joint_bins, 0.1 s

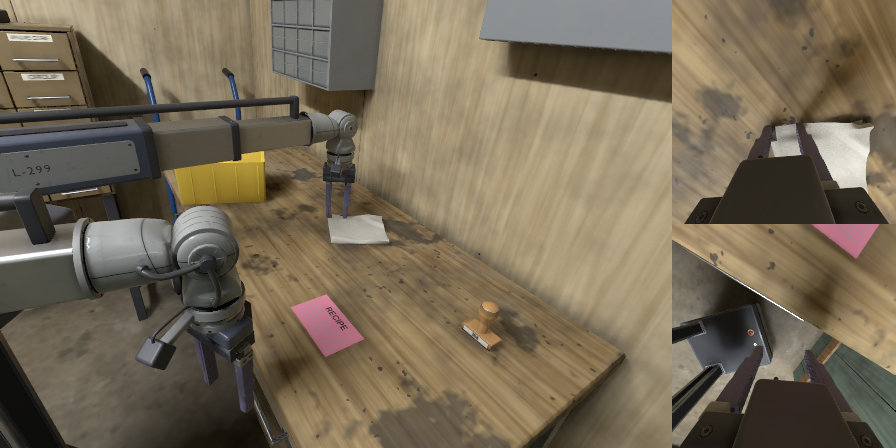R joints -35 57 57 0 -90 -36, 474 125 915, 0 0 -100, 94 -34 0, 60. L joints 49 128 147 0 -90 53, 496 681 915, 1 1 -100, 98 21 1, 34. Torso joints 664. Camera 665 -145 1356, -17 85 -49, 97 23 6

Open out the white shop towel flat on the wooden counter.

128 128 128 128 128 128 191 128 129 129 128 128 128 1 128
